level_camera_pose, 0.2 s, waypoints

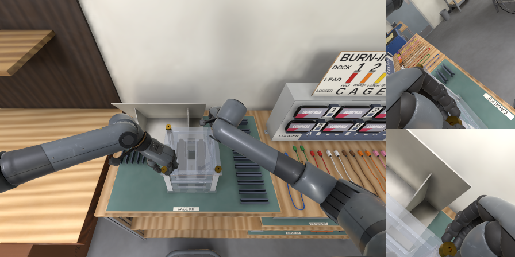R 88 588 477, -1 100 0, -11 0 99, 15, tips 12 31 123, 25 62 125, 6 64 125, -13 57 121. L -103 588 279, -1 100 0, -98 -1 20, 13, tips 21 -29 123, 24 -58 125, 6 -60 125, -13 -52 120. Base. Head -1 52. Camera 815, 0 78 62, 100 0 0
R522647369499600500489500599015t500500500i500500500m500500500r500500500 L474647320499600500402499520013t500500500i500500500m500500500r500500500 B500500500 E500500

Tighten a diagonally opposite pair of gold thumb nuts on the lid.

R522647370500600500537500593000t510524492i499485495m500490496 L474647321499600500423499563001t498476491i499515494m500509496
